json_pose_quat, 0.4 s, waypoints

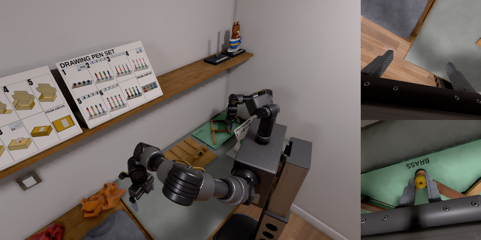R 356 -570 62, 0 0 -100, 34 94 0, 22. L 447 448 360, 0 0 -100, 0 -100 0, 110. Base. Camera 7 826 1201, 42 -69 -59, -87 -49 -4
{"right": {"position": [0.356, -0.570, 0.062], "rotation": [0.002, -0.171, -0.985, 0.000], "gripper": 0.022}, "left": {"position": [0.447, 0.448, 0.360], "rotation": [0.000, 1.000, 0.000, 0.000], "gripper": 0.110}, "base": [0.000, 0.000, 0.000]}

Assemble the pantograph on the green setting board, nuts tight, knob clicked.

{"right": {"rotation": [0.002, -0.167, -0.986, 0.000], "gripper": 0.034}, "left": {"position": [0.446, 0.448, 0.361]}}
